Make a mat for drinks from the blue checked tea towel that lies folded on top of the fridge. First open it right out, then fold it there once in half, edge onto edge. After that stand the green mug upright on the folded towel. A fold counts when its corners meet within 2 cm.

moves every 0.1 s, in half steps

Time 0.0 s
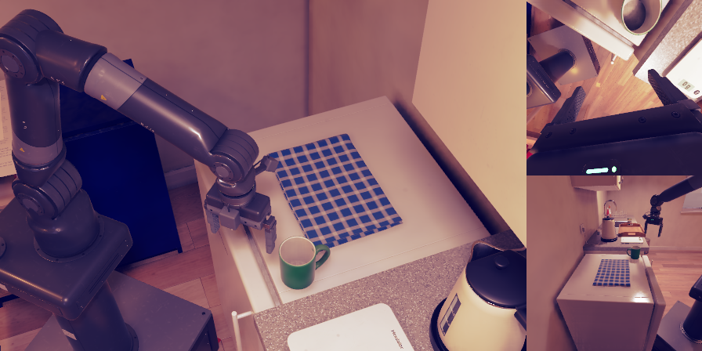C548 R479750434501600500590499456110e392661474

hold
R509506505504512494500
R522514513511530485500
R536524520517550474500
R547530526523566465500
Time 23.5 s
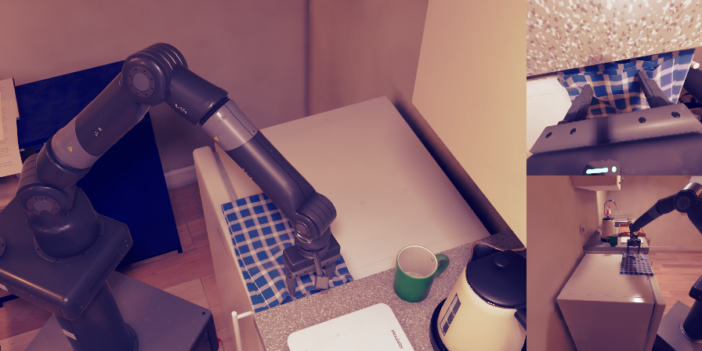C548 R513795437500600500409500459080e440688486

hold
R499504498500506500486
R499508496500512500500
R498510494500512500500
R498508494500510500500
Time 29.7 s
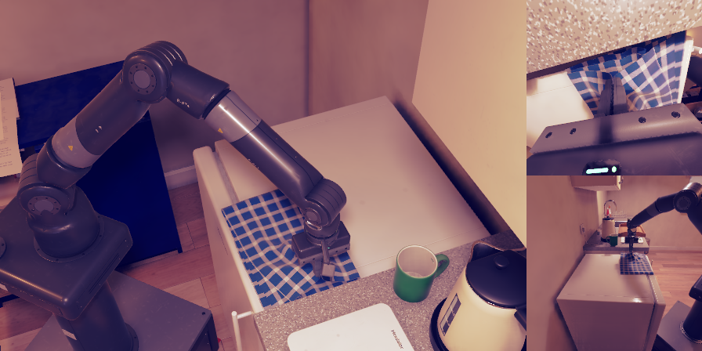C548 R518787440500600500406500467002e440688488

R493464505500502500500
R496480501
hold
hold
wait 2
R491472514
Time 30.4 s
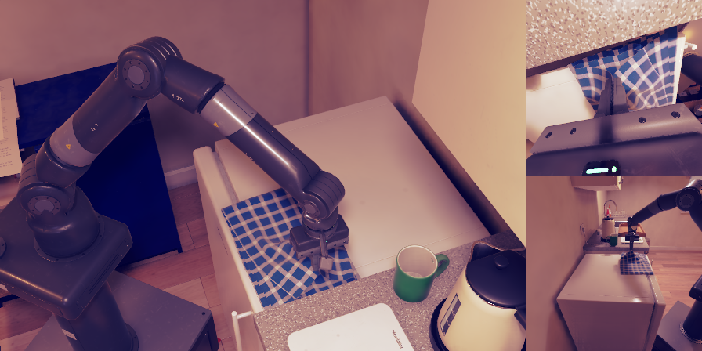C548 R517784440500600500405500467002e438686488

R481444529
R474422543
R472420548499498503500
R471416552
R472418554
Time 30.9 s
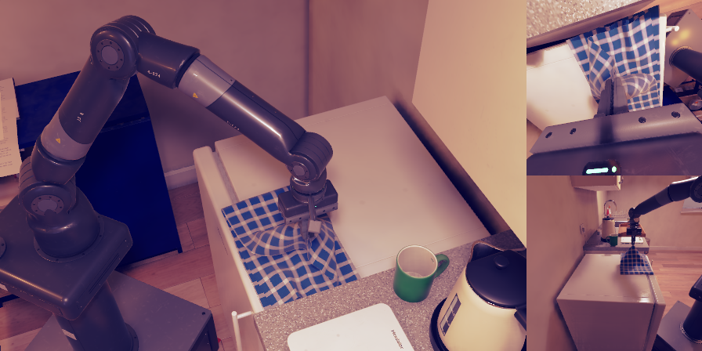C548 R511766451500600500406500467002e425676494

R472420559
R473422562
R475424566
R475426566
R474434569497500499500
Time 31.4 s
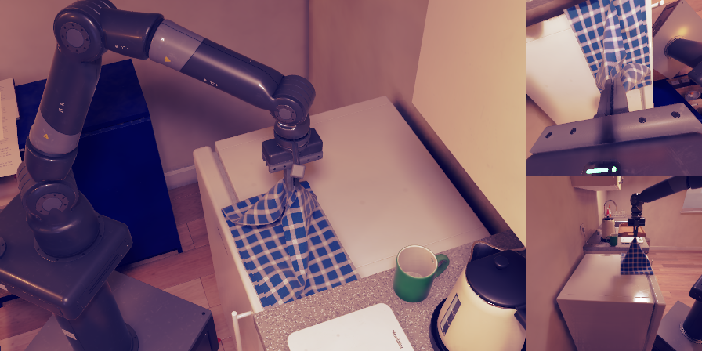C548 R504746467500600500406500467002e410668497

R473440573495500498500
R473450578490500497500
R472458582488500496500
R470468585485500495500
R468474588483500496500
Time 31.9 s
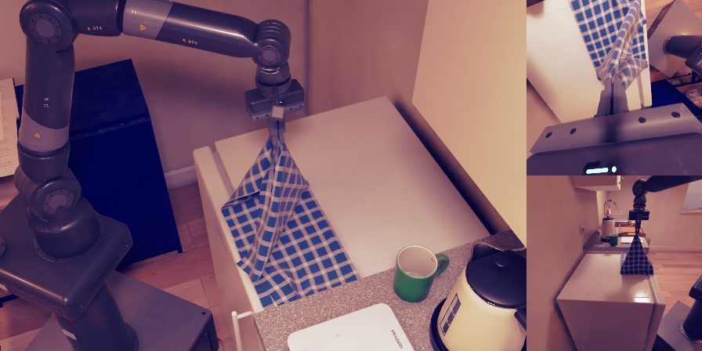C548 R496734487503600491406500467002e395662499

R468476588483500494500
R470478585483500494500
R474480575485500495500
R480484562488500496500
R488490535492500497500
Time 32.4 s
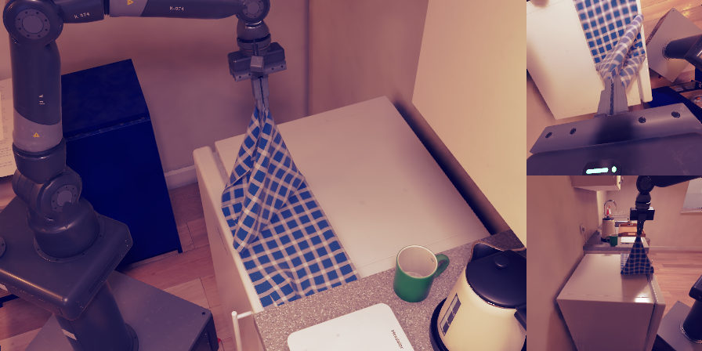C548 R489728508508597477406500467002e387660501

hold
hold
hold
hold
hold
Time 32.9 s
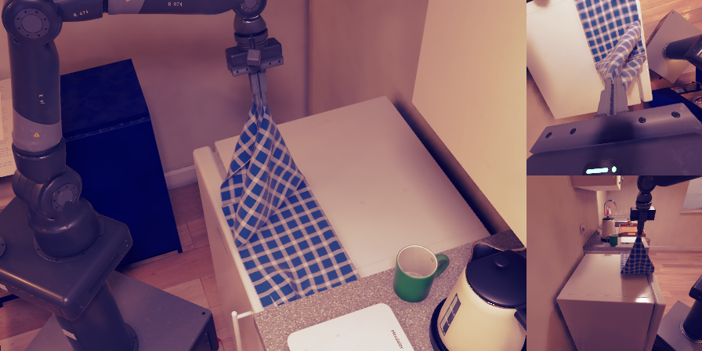C548 R489728509509597475406500467002e387660501

hold
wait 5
R491512525493500499500
R482526552485500495500
R475540579477500492500
R471544585477500490500
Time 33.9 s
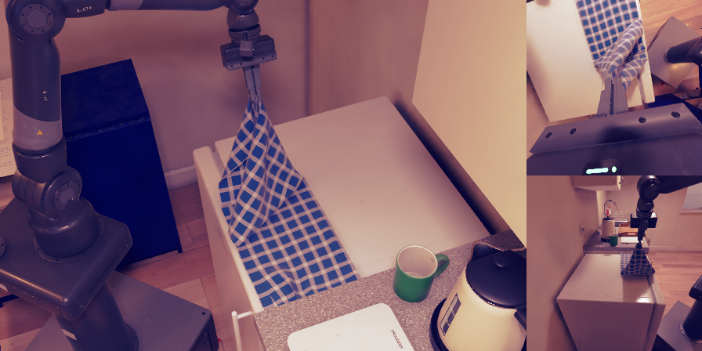C548 R486733518511594466406500467002e386661505

R468546592475500491500
R468548588475500491500
R470554585475500491500
R472558580475500491500
R475566572475500491500
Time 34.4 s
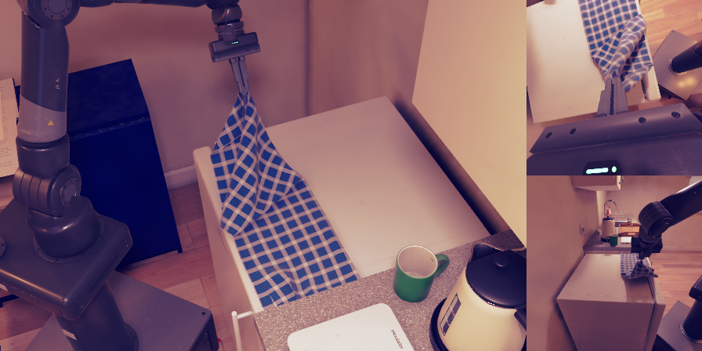C548 R477748543519581444405500467002e387666521

R477574567473500491500
R478582563473500491500
R479584560473498491500
R480586558475498491500
R480586558474500489500
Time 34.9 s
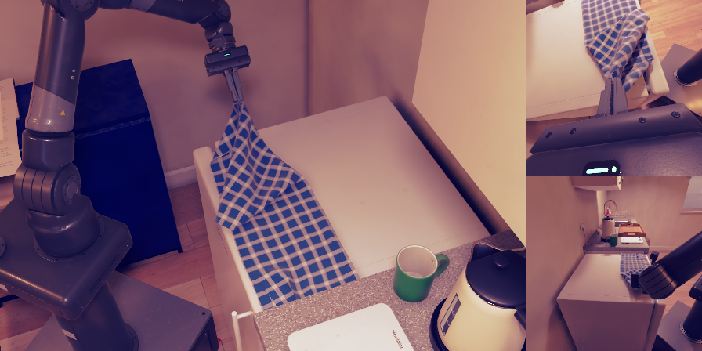C548 R472770559525563427406500467002e389680546

R481588555475500491500
R482588552477498492500
R483582543480500493500
R485574538483500494500e506578562
R490560528487500494500e507564545
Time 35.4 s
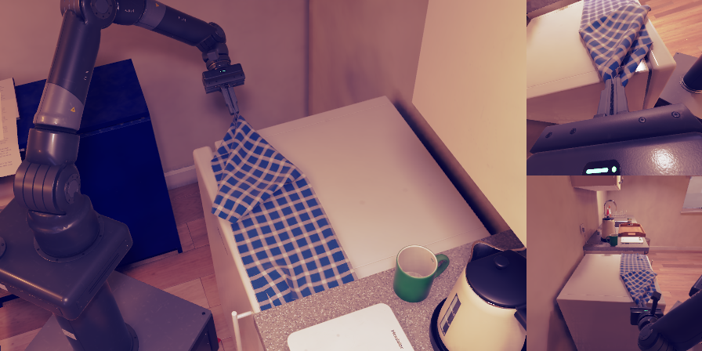C548 R467791571529546416406500467002e389701568

R495546519490500496500
R496524510
hold
R500500500
hold
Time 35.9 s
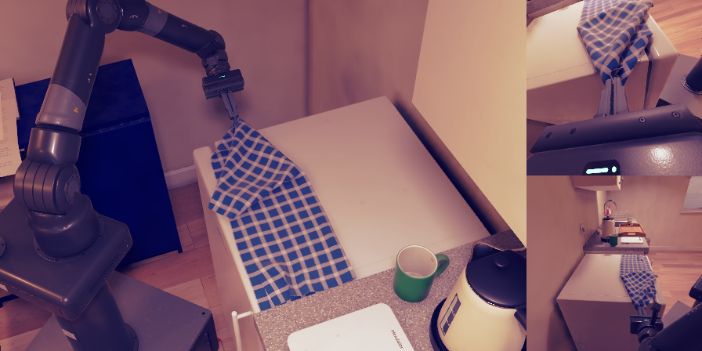C548 R467796573530543415405500467002e390708572

hold
R500500500500500500533
R501500502
R499500507
R495500515
R491500521
R490500523
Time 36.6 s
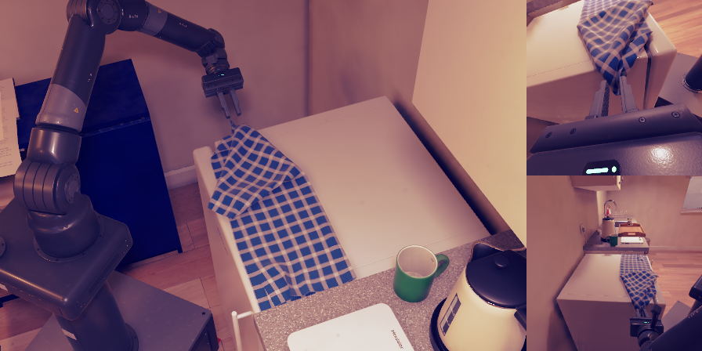C548 R466796576530543415405500467025e390709573

R491500527497500499500
R488496530500500500526
R482476535510498504500
R477452535521498509500
R483434517532490522500
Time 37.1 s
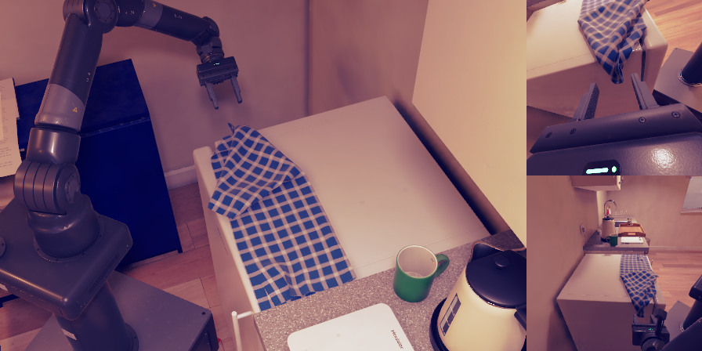C548 R462791584529549418406500466060e388706572

R494428491541480533500
R512422459548468543500
R522426435548460550500
R526428419549454552500
R525434412546452551500
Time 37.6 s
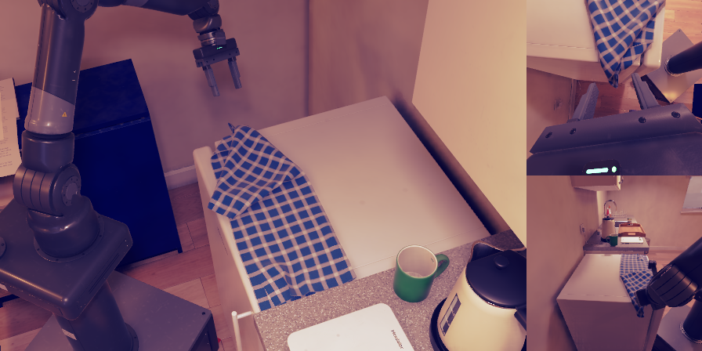C548 R465772573522586453424485437060e390674537

R524446404537450545500
R520464395529448536500
R517484386521446526500
R516498377514444520500
R516508373511442517500
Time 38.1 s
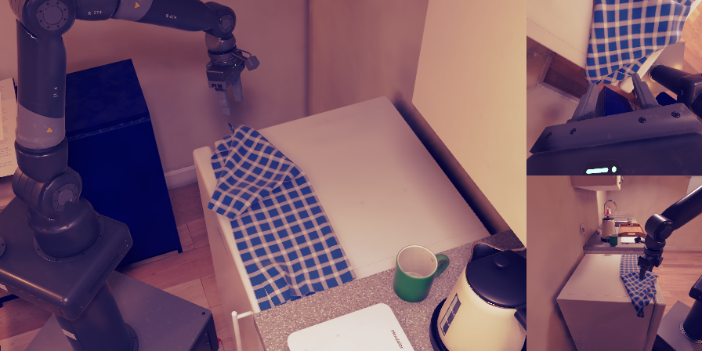C548 R470764545509598483466487407060e388662507

R515510371512442513500
R515508376512444513500
R513508381509446512500
R512508394509452512500
R509506408508458510500
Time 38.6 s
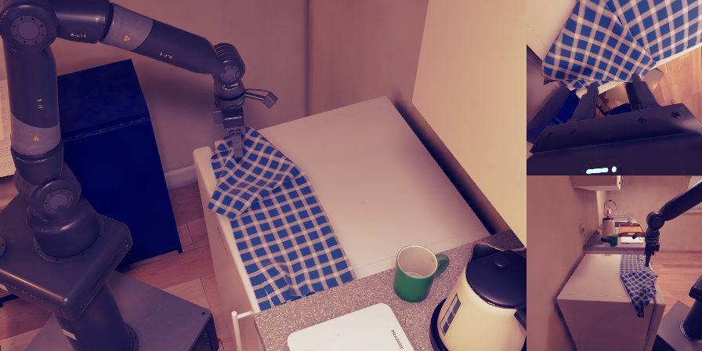C548 R473767513503600496515496401060e386660495

R507504431505468507500
R505504448504476505500
R502502473
R502500488500494500500
hold
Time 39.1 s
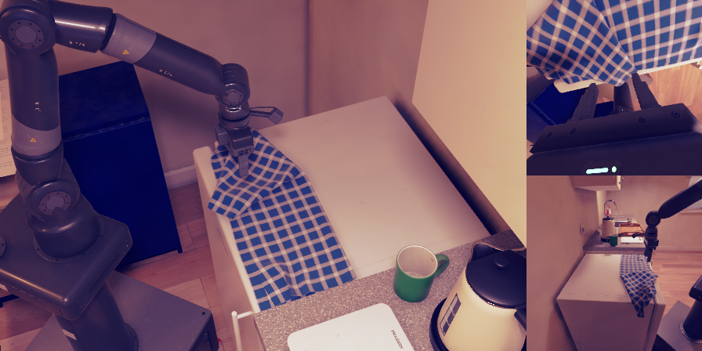C548 R474768502500600500533500406060e387660493

R500500500500500500500
hold
hold
R484516498500484500492
R466536496500466500500
R448556493500448500500
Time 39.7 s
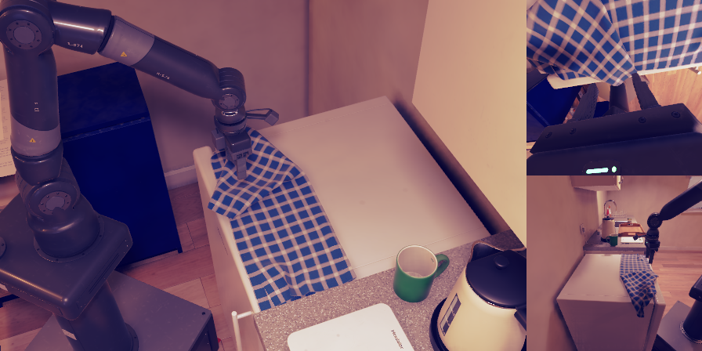C548 R472770501500600500540500408060e386659492

R439566492500440500500
R443570493500442500500
R455568494501454502500
R471566497501472502500
R484560498500486500500
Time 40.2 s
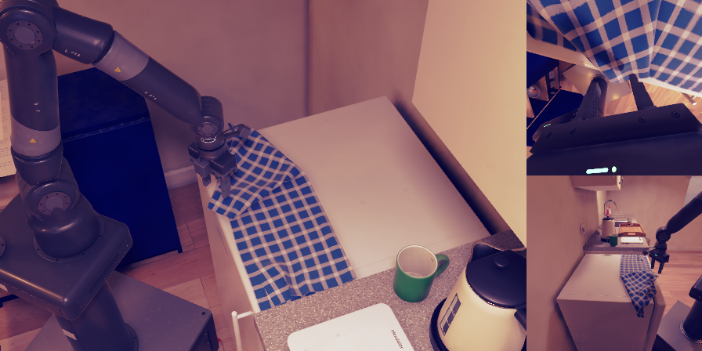C548 R459789500500600500578500437052e388660493

R496550500
R500538500
R500520500
R500506500
hold
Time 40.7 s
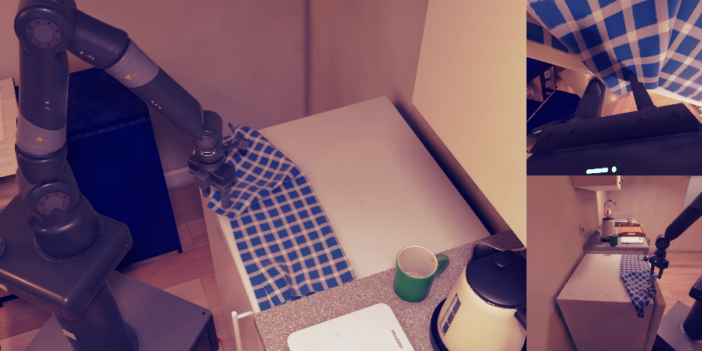C548 R458797500500600500579500439052e394661495

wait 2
R500500500
R500502500
R498504501
R498504501
R500504500
R500504500
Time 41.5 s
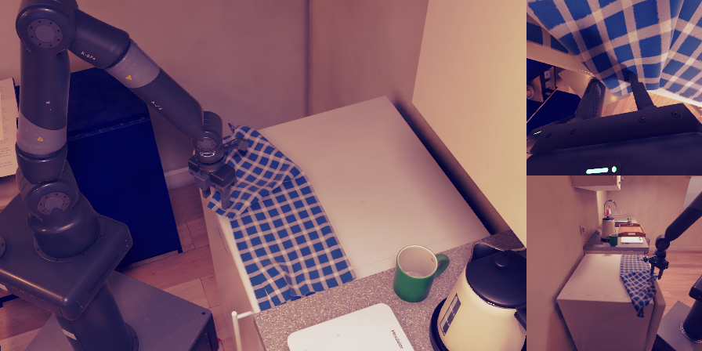C548 R458798500500600500579500438052e395662496

R500504500
R500504500
R500504500
hold
hold
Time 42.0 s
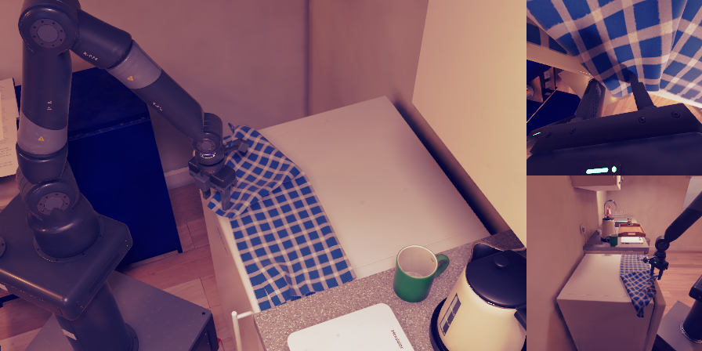C548 R458799500500600500579500438052e396662496

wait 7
R500498500501500502460
R500498500501500502460
R500500500500500500460
R500500500
R500500500500500500490
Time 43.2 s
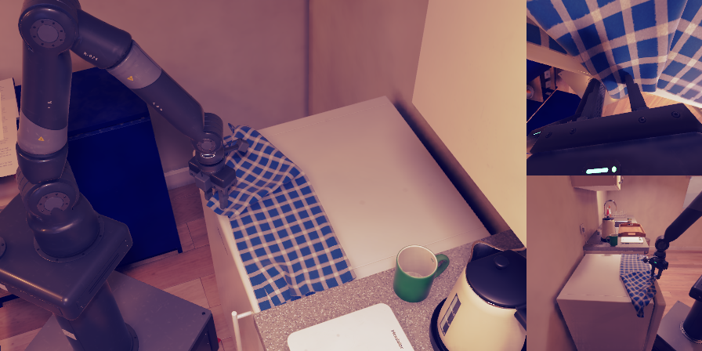C548 R458799500500600500579500438038e396662496

R500500500500500500490
R500500500500500500490
R500500500500500500492
R500498500500500500492
R500500500500500500495
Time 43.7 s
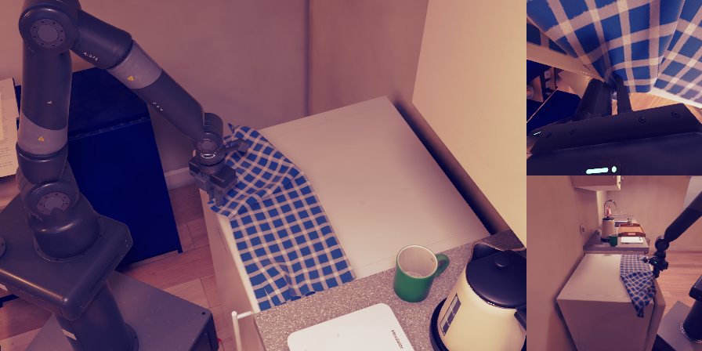C548 R458799500500600500579500438010e396662496

R500500500500500500495
hold
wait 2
R510470509
R522440517
R536422526500504500500
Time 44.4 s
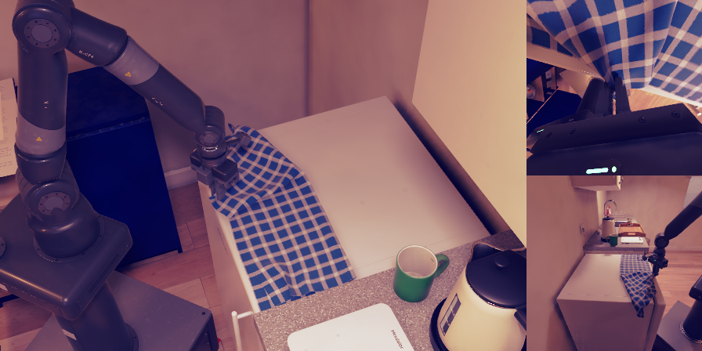C548 R460793502500600500579500439007e392661495

R546422533498510501500
R552424538498514501500
R552426539500514500500
R548436535500512500500
R540450529500510500500
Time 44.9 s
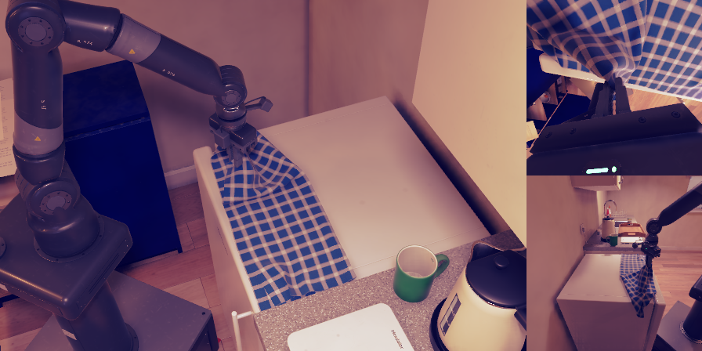C548 R472775510500600500573500431007e390661496

R524472516500508500500
hold
hold
hold
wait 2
R517480517500504500500
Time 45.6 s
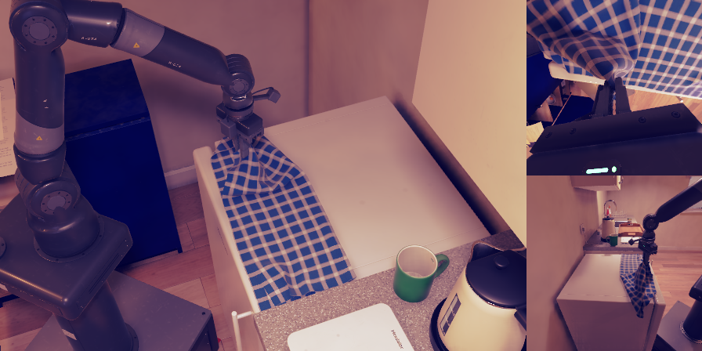C548 R476770513500600500570500428007e391661496

R538458535500510500500
R553442548500514500500
R558438552501516497500
R560436553501516497500
R560438553500516500500
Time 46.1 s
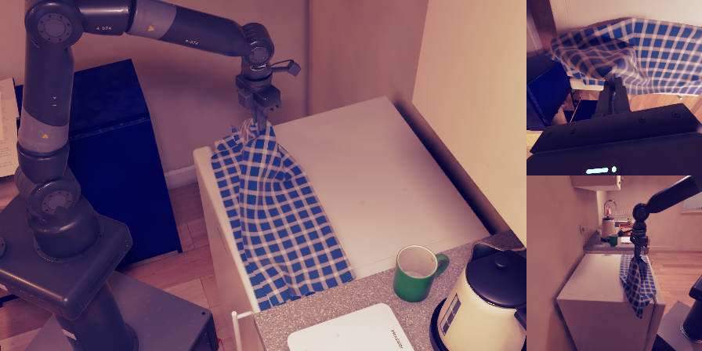C548 R488756524500600500561500421007e397663501

R563446555500516500500
R565458556500516500500
R569476554502516499500
R574496555502516499500
R576512551499518498500
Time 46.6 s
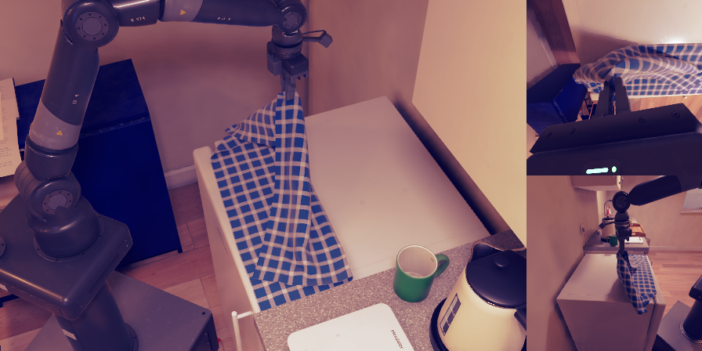C548 R506747538500600500549500413007e411671511

R576524551499518498500
R567526544502514499500
R555522536502510499500
R532512522
hold
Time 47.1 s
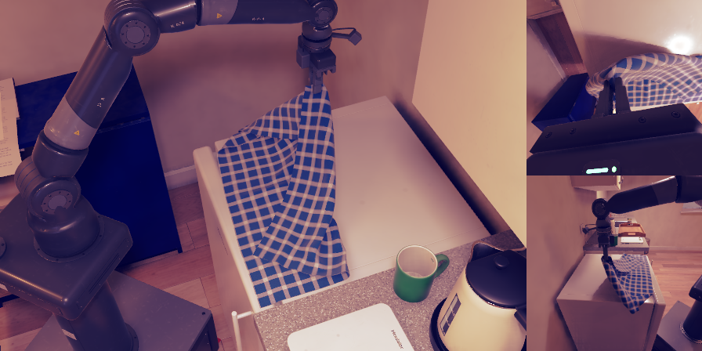C548 R521753549500600500539500408007e426683520

hold
hold
hold
R500500500500502500500
hold
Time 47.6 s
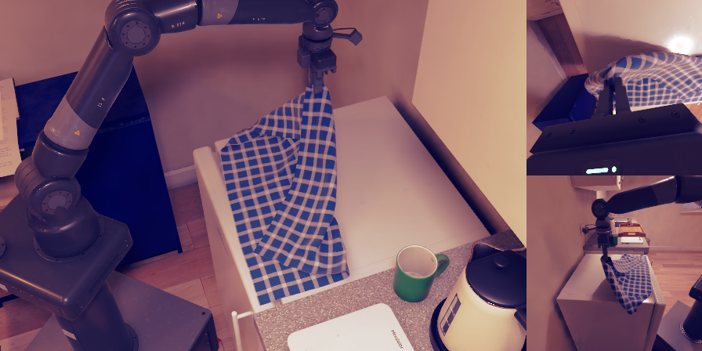C548 R521753549500600500538500407007e426683520

hold
R500498500
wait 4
R515522511
R532546522500504500500
R544568530500506500500
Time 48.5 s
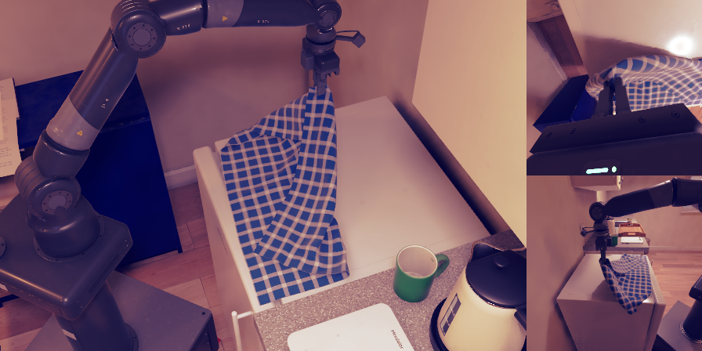C548 R524757551500600500537500407007e429687522

R549572532500506500500
R550580534500504500500
R549580532500504500500
R548580528
R547580526499502498500
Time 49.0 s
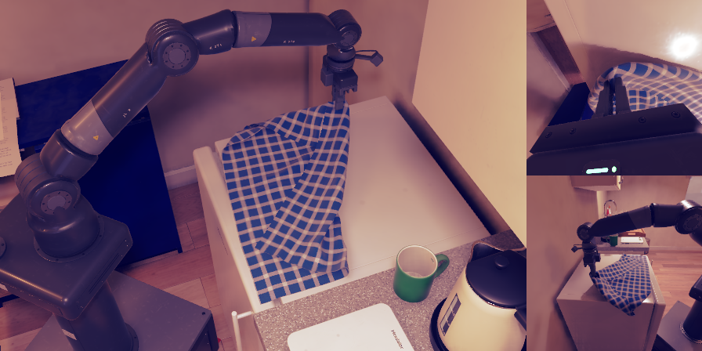C548 R536775558500600500533500406007e443705528

R543576522
R538570519
R531558513
R522542511502500499500
R511522506
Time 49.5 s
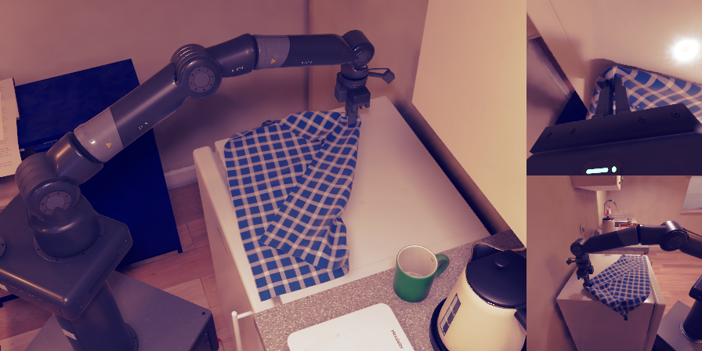C548 R546794563500600500533500405007e452722530

hold
hold
hold
hold
hold
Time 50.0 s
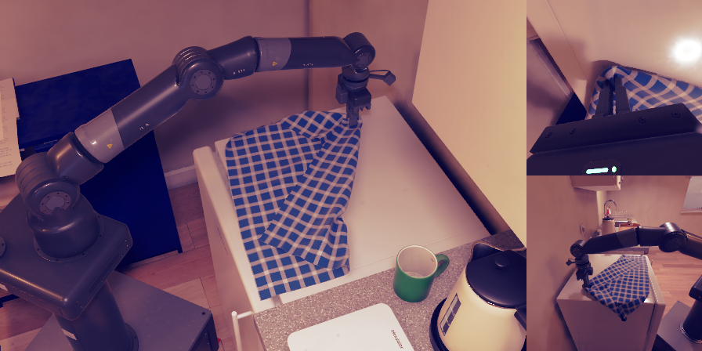C548 R547795564500600500533500405007e453723530

hold
hold
hold
hold
hold
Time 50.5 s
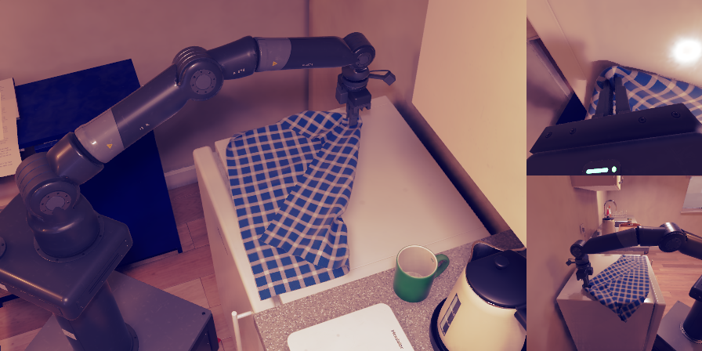C548 R547795564500600500533500405007e453723530

hold
hold
hold
hold
R500500500500500500528
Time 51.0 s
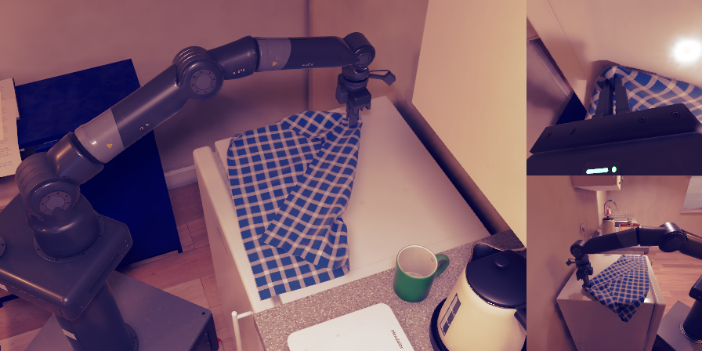C548 R547795564500600500533500405007e453723530

hold
hold
hold
hold
hold
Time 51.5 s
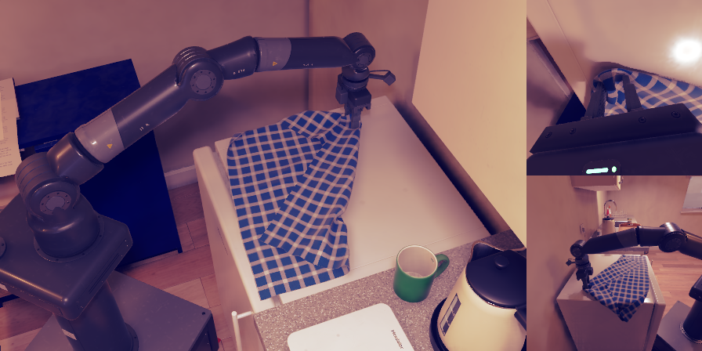C548 R547795564500600500533500405034e453723530

hold
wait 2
R505500502
R512500504
R517500504
R517500504
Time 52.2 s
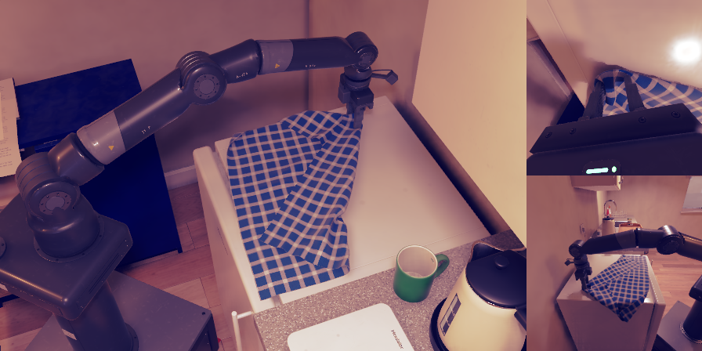C548 R549795564500600500533500405035e455727530

R516500507
R516500507
R505478502
R489448494500500500522
R470418484
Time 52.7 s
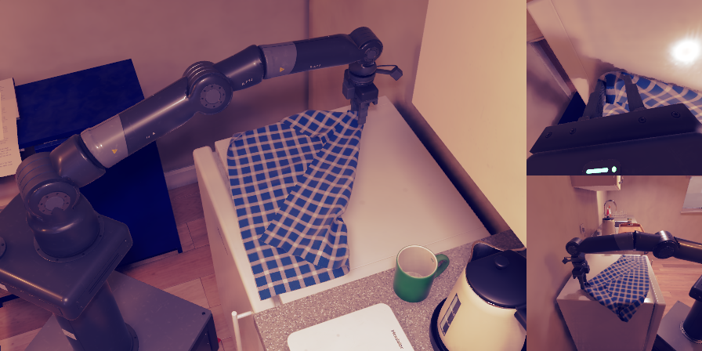C548 R550790565500600500533500405035e456730529

R455406473
R439406462
R429416453
R429428451
R437440456
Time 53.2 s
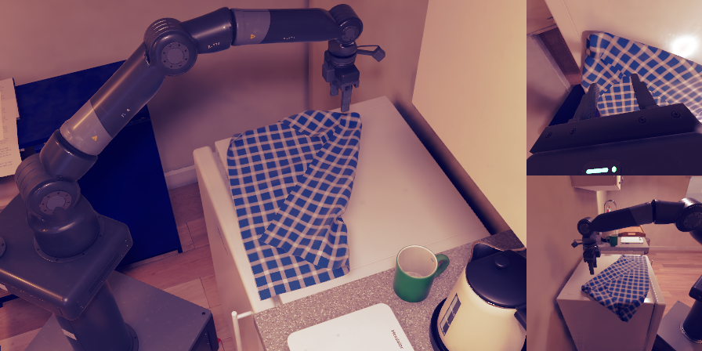C548 R535768555501600500533500405057e440698525

R451452464
R463464472
R477478486
R491490495
hold
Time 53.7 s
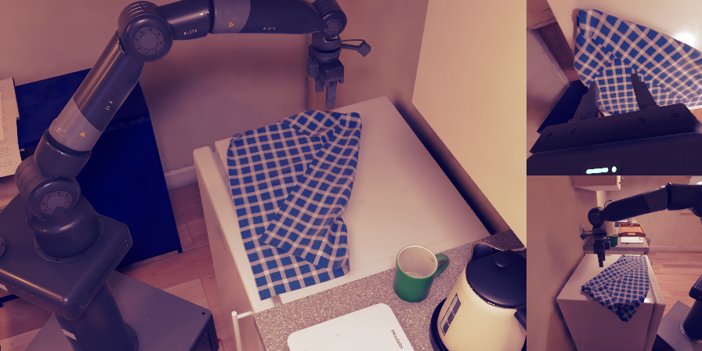C548 R527760549500600500533500405057e431688521

hold
R488506475
R477514447500502500500
R465520419
R458526407500502500500
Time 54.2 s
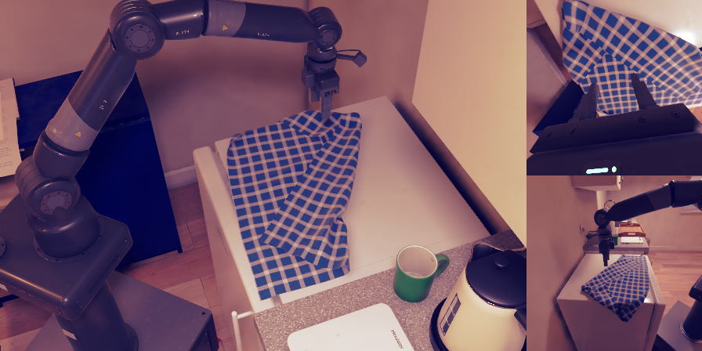C548 R523763540500600500532500405057e427683517

R455526393
R452528392499504503500
R454528391
R453528394500502500500
R452528392500502500500
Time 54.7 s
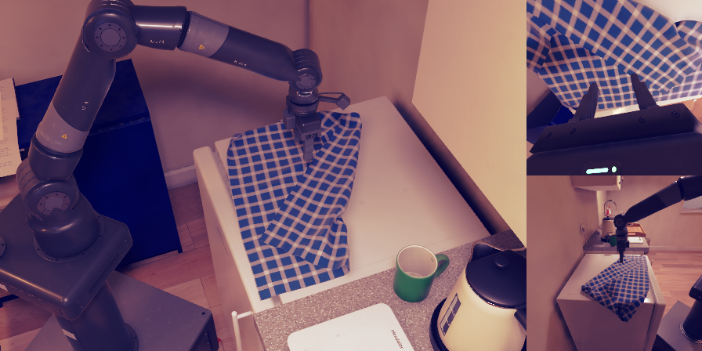C548 R511771512500600500530500404057e418673506

R452528392500504500500
R454528391
R453528394500502500500
R455532399499502503500
R459534409
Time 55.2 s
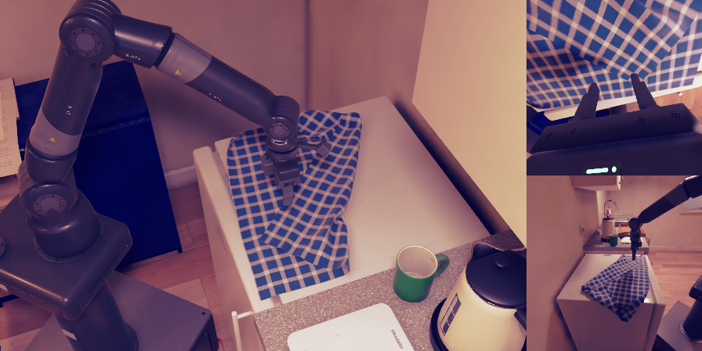C548 R499778484500600500527500404057e413669496

R467542429500502500500
R475544448
R483542464
R488534475
R493520488
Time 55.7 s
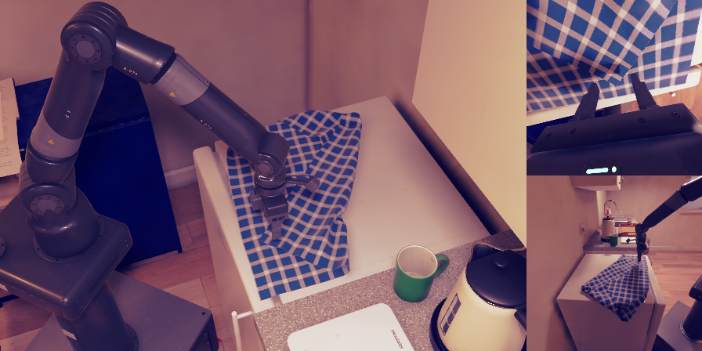C548 R493789471500600500526500404057e415670492

R498508494
hold
hold
hold
hold
R497516503500502500500
